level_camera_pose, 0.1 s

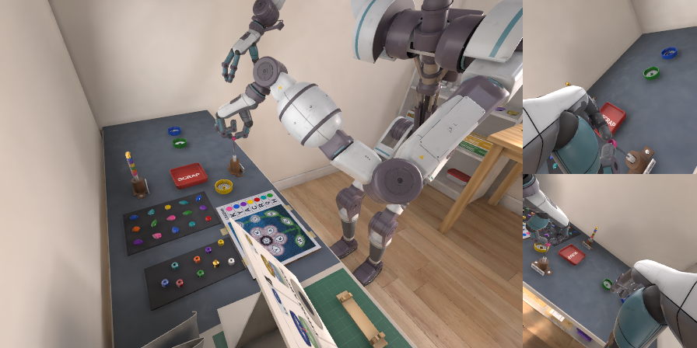R -64 295 1091, 0 100 0, -83 0 -55, 119, tips 21 -13 152, 30 130 154, 6 130 155. L -85 419 767, 0 100 0, 100 0 7, 0, tips 24 -43 134, 27 -71 136, 9 -56 79. Base. Camera 557, 2 59 81, 100 -3 0
R484574523500600500417500445119t500500500i500500500m500500500 L479605442500600500600500507000t500500500i500500500m500500500 B500500500

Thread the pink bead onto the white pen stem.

L479606442500600500600500507000t501492496i501507496
